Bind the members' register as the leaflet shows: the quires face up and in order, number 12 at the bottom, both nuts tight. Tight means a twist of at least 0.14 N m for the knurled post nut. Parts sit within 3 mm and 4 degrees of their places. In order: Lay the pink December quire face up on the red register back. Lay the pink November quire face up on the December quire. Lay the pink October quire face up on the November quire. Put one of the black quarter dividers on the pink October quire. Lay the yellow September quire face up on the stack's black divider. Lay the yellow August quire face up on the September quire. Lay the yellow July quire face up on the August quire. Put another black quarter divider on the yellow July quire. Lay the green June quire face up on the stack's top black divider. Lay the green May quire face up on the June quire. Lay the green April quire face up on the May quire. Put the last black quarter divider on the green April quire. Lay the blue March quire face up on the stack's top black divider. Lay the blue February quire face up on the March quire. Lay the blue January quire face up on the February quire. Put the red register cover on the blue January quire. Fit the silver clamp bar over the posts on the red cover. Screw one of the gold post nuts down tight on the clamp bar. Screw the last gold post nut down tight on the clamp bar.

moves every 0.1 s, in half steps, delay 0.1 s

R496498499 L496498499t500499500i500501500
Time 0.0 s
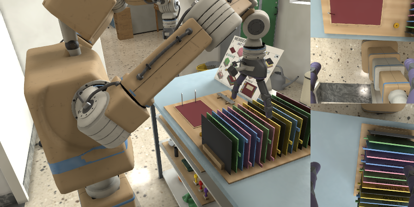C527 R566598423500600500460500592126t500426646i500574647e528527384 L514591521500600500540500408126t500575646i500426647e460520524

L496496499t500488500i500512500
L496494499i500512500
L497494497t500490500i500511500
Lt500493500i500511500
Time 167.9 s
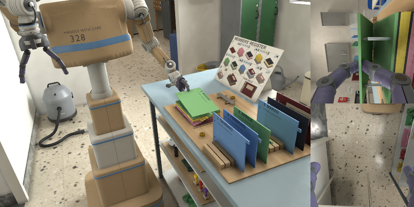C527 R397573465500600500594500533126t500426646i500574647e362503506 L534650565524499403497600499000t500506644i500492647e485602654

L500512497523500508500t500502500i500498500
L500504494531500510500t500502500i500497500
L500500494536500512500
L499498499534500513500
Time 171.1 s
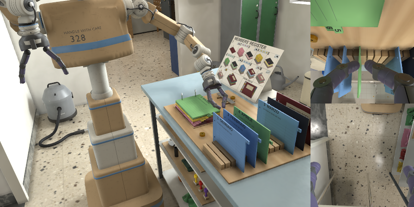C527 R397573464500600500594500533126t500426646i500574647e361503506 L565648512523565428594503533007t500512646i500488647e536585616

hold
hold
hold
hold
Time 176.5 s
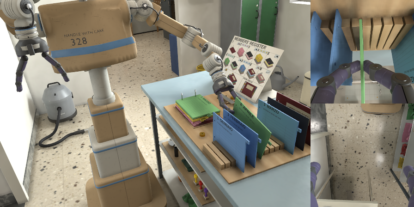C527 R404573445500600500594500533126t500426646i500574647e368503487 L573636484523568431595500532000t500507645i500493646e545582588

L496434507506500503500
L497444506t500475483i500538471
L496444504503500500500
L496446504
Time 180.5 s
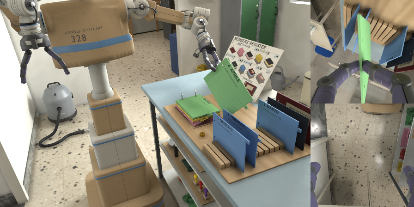C527 R399573464500600500594500533126t500426646i500574647e363503505 L558602515516563424576542551000t500506645i500493647e546567623

L465518555477482525500e449560575
L465522558475482523500e429574576
L464524559475482523500e410582572
L464528559474482522500e396578567
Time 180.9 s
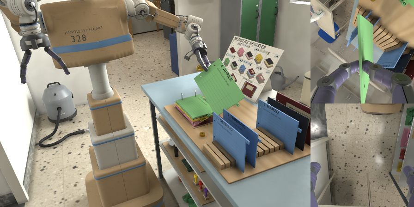C527 R398573464500600500594500533126t500426646i500574647e363503505 L551606526515553417559563550000t500506645i500493647e536578639

L465530558474482522500e386568563
L465532558471484522500
L468530555471486522500
L469532553472486521500
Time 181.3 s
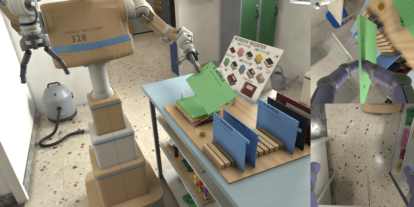C527 R398573464500600500594500533126t500426646i500574647e363503505 L544613538518539410541581543000t500506645i500493647e512592653

L469534553471488519500
L471536552470488521500
L472536550468488522500
L472538548468490522500
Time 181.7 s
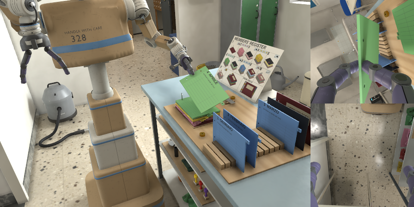C527 R398573464500600500594500533126t500426646i500574647e363503505 L538620549522523405524593528000t500506644i500492647e489596660

L475540548470492521500
L478544550472492521500t500475484i500543465
L479544549475494518500
L484540543483496512500
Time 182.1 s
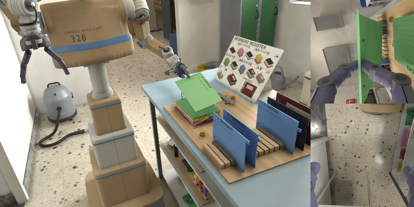C527 R398573464500600500594500533126t500426646i500574647e364503505 L534629559526507404507599509000t500506644i500492647e476597660

L491534536490498507500
L495518520
hold
hold
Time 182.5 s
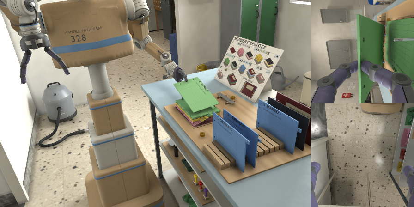C527 R398573464500600500594500533126t500426646i500574647e364503505 L532636567528500404500600500000t500505644i500492647e474598659

hold
hold
hold
L499498501
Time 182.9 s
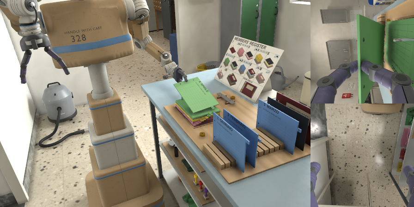C527 R398574464500600500594500533126t500426646i500574647e364503505 L532636566528500404500600500000t500505644i500492647e474598659

Lt500476486i500544464
hold
hold
L503498497499504501500
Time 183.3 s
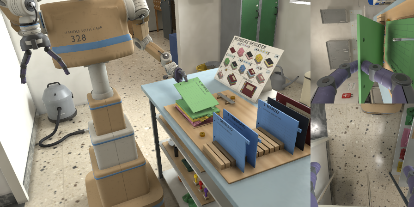C527 R398573464500600500594500533126t500426646i500574647e364503505 L532636566528500404500600500000t500506644i500492647e474598659

L505498494497508503500
L508500494497510503500
L507502496497510503500
L503508497499508501500
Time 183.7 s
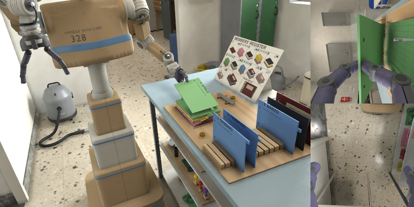C527 R398573464500600500594500533126t500426646i500574647e364503505 L533636565524500403498600499000t500506644i500492647e478598659

L499516499
L497528500
L499536501
L499534501
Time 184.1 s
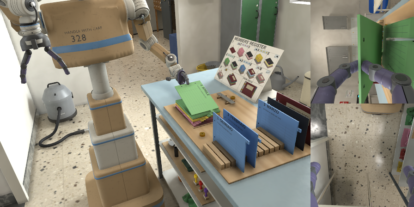C527 R398573464500600500594500533126t500426646i500574647e363503505 L534641565520500402497600499000t500506644i500492647e483599657

L499526501i500544463
L497514500
hold
hold
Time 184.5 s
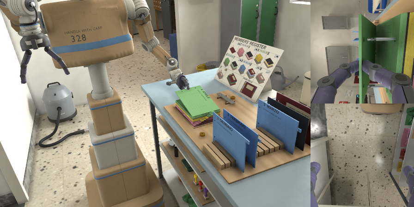C527 R398573464500600500594500533126t500426646i500574647e363503505 L534647565520499402498600499000t500506645i500493647e485601654

hold
L497498503499500501500
L496502504499500504500
L496504504
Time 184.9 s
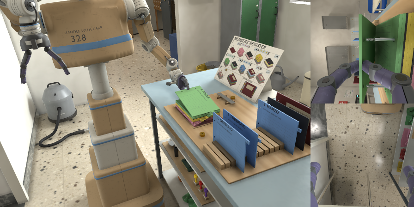C527 R398573464500600500594500533126t500426646i500574647e363503505 L534647565520499402497600498000t500506645i500493647e485602654

L496506502
L497506500
L499504501
L497502503
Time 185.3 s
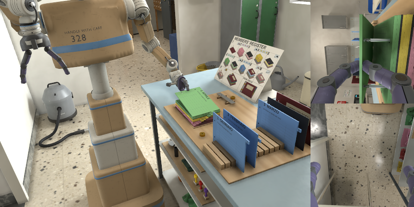C527 R398573464500600500594500533126t500426646i500574647e363503505 L533649565520499402496600498000t500506645i500493647e486602653

hold
hold
hold
L499506501504502501500t500487494i500526485
L499516499513502504500t500501500i500501500
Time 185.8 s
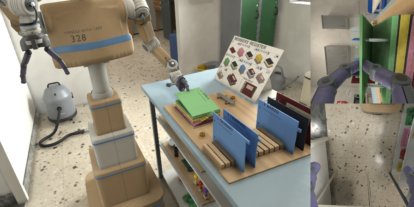C527 R398573464500600500594500533126t500426646i500574647e363503505 L533650565520500402495600499000t500506645i500493647e486602653

L500512497523500508500t500502500i500498500
L500502497531500510500t500503500i500497500
L498496496534500510500
L500494497534500510500
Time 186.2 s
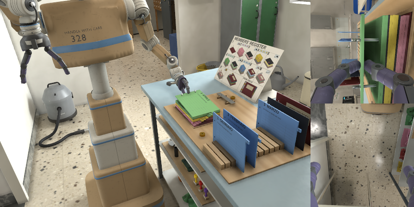C527 R398573464500600500594500533126t500426646i500574647e364503505 L534653564519518404490598517004t500510646i500490647e485600656

L497496503531500510500t500500499
L495496509524500509500
L492498517514500505500t500499499
L490500526
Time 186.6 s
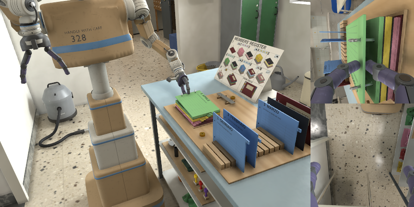C527 R398574464500600500594500533126t500426646i500574647e364503505 L533653565517539409483592536005t500511645i500489647e485596661

L485496530500500497500
L490484531500504494500i500498500
L521462528505514483500t500500501
L556448519510522469500t500501501i500499499
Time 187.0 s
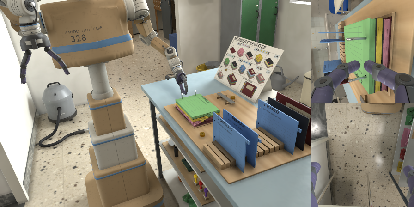C527 R398573464500600500594500533126t500426646i500574647e363503505 L532651571516540410486591538005t500511645i500489647e483593664

L585446509513528460500
L600452498514530459500
L604462488514528459500
L606472481514526456500
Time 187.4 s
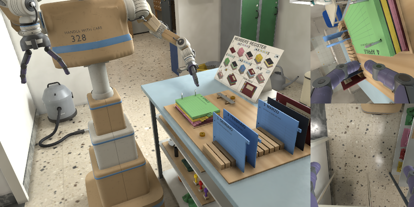C527 R399573464500600500594500533126t500426646i500574647e364503505 L550641572510545411520586546007t500511646i500488646e501584667

L604482477514526453500
L594492476515524454500
L583504473518522454500
L575512472518522451500
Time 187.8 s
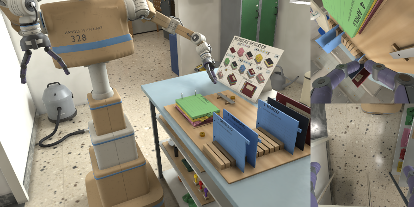C527 R398573464500600500594500533126t500426646i500574647e363503505 L572639567509551415556568547007t500511646i500488646e521578659

L560518474518520454500
L551522471520520453500
L540526472521520454500
L533526473521520454500
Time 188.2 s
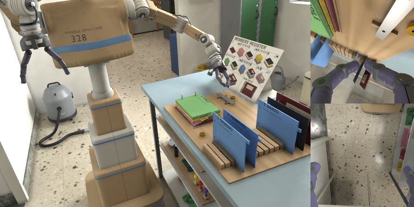C527 R398573464500600500594500533126t500426646i500574647e363503505 L585645561514558420582539543007t500511646i500488646e533575647

L526524475518518457500
L522522477517516461500
L521510478515512470500
L519500480511508480500
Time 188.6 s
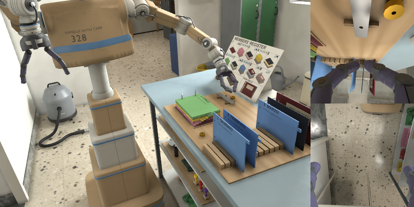C527 R398573464500600500594500533126t500426646i500574647e363503505 L592650556522563426594507534007t500511646i500488646e537576639

L510496490
L501494499501500496500
hold
L496496502
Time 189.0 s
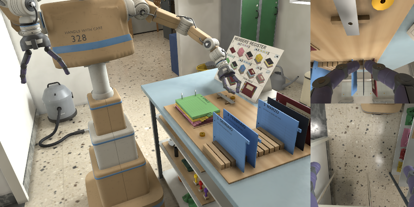C527 R399573464500600500594500533126t500426646i500574647e363503505 L594650553525564427595500532007t500511646i500488646e539576636

hold
hold
B504500500
B510500500
